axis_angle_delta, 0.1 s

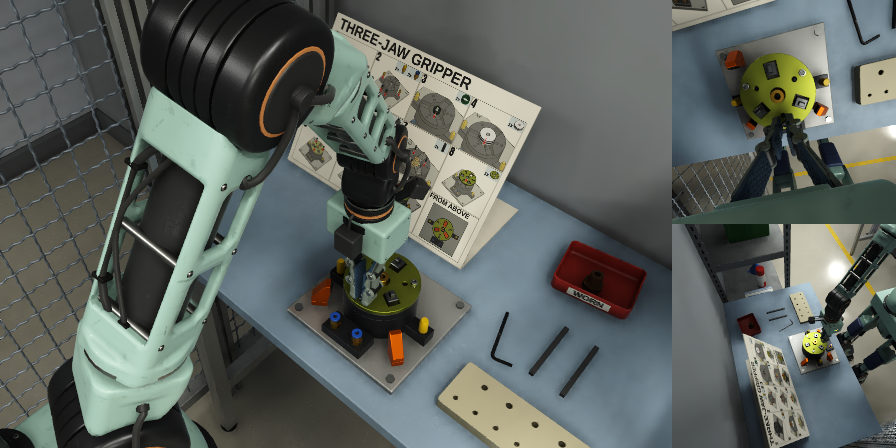R 417 29 106, 1 1 -100, 4 -100 -1, 8. Base. Camera -28 -317 867, 50 45 -74, 67 -74 1

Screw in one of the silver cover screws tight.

position: -0.5 0.0 -0.2; rotation: -0.01 0.03 -1.00 27.9; gripper: 0.7
base: 0.0 0.0 0.0
